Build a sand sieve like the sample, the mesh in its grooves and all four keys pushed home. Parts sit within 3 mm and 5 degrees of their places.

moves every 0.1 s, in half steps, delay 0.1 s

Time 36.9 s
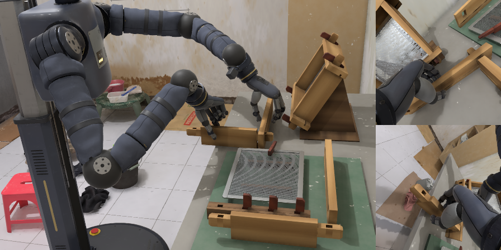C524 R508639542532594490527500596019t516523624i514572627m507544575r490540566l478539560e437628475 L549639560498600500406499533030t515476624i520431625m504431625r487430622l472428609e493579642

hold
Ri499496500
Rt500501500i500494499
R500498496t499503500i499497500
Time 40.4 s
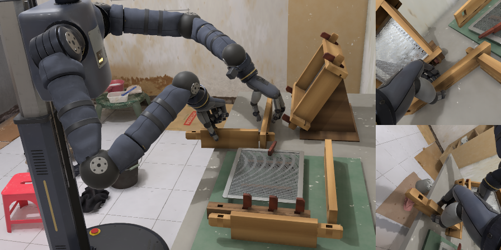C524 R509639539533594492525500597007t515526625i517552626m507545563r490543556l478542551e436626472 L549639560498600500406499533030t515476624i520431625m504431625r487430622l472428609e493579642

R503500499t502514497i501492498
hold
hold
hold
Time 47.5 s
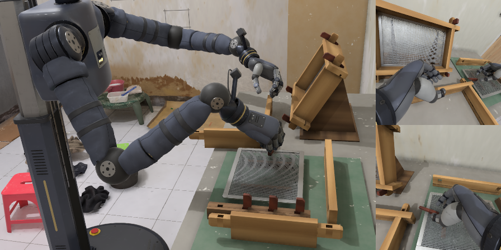C524 R542632505522586547591500458011t515528625i515565626m506543574r490540566l478539560e441633488 L550620574479557421403500525024t515472624i521433625m504433625r487433622l472431609e478595673

hold
R499506502t500501500i500499500
R497510501t500502500i500498500
R498512499
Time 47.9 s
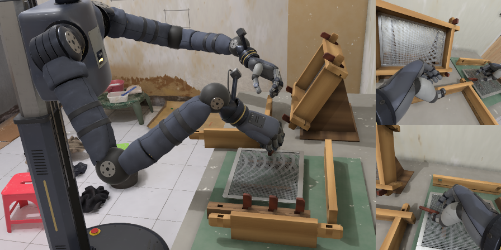C524 R542633505522586547591500458010t515529625i515565626m506543574r490540566l478539560e441633488 L550620573479557421403500525024t515472624i521433625m504433625r487433622l472431609e478595673

R501510498
R500510500
R499510502t500501500i500498500
R500510500
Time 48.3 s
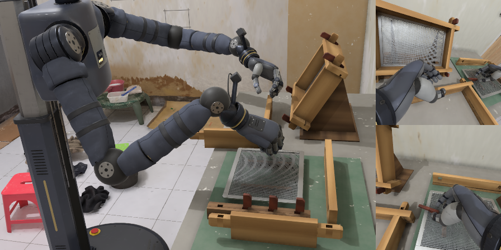C524 R542635505522586547591500458008t515530625i516564626m506543574r490540566l478539560e440634489 L550620573479557421403500525024t515472624i521433625m504433625r487433622l472431609e478595673

R500510500t500502499i500497499
R500510500t500502500i500499500
R500508500
R500504500
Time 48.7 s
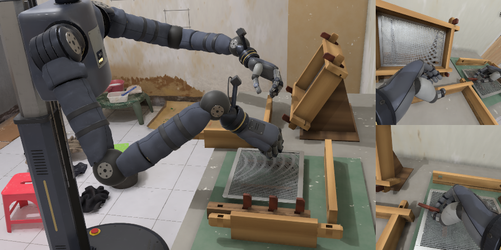C524 R542638505522586547591499458005t516532625i516561626m506543574r490540566l478539560e438635489 L550620573479557421403500525024t515472624i521433625m504433625r487433622l472431609e478595673

hold
hold
R498504499
R498506499
R500504500
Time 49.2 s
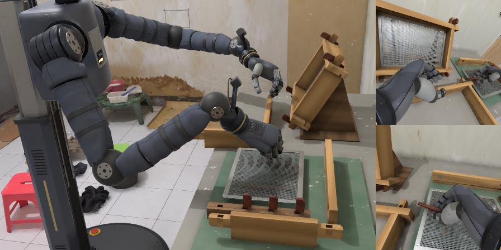C524 R542638505522586547591499458005t516533625i516561626m506543574r490540566l478539560e438635489 L550620573479557421403500525024t515472624i521433625m504433625r487433622l472431609e478595673

hold
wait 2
Rt500506500i501493500
hold
Rt500506499i501492499
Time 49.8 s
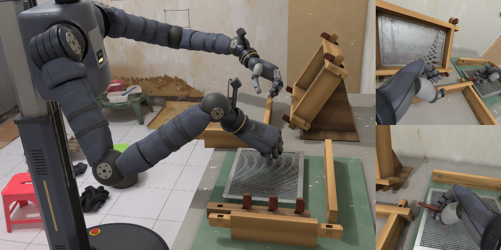C524 R542639505522586547591499458003t516534625i516560626m506543574r490540566l478539560e438635489 L550620573479557421403500525024t515472624i521433625m504433625r487433622l472431609e478595673

Rt499502499
Rt500506498i501492498m500500499r500500499l501500499
Rt501509497i501491497m500500497r500500497l501500497
hold
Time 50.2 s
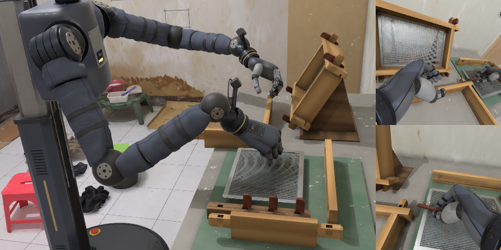C524 R542639505522586547591499458000t515536625i516555626m506543574r490540566l479539559e438635489 L550620573479557421403500525024t515472624i521433625m504433625r487433622l472431609e478595673

Rt501510497i501491497m500500497r500500497l501500497
Rt501509498m500500497r500500497l501500497
Rm500500497r500500497
hold
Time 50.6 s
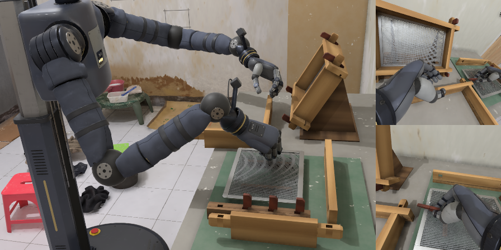C524 R542639505522586547591499458000t515537625i516555626m506544570r490540562l479539556e438635489 L550620573479557421403500525024t515472624i521433625m504433625r487433622l472431609e478595673

R500496500m500500497r500501498l500501499
R500490500
R500482500
R502480501m500501498r499501498l500501499
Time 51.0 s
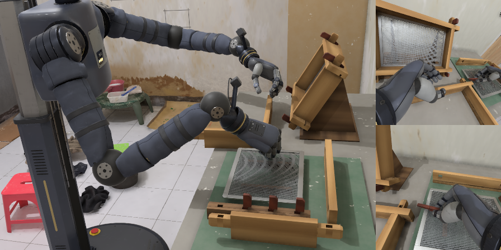C524 R542638505522586547591499458000t515537625i516555626m507544566r491541559l479540554e438635489 L550620573479557421403500525024t515472624i521433625m504433625r487433622l472431609e478595673

R502480501
R502480501
R500480500
R500480500
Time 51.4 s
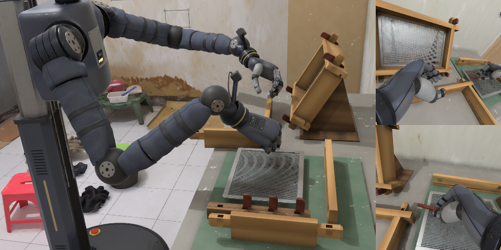C524 R542633505522586547591499458000t515537625i516555626m507545564r490541558l479541553e441633489 L550620573479557421403500525024t515472624i521433625m504433625r487433622l472431609e478595673

R500486500
R500494500
hold
hold
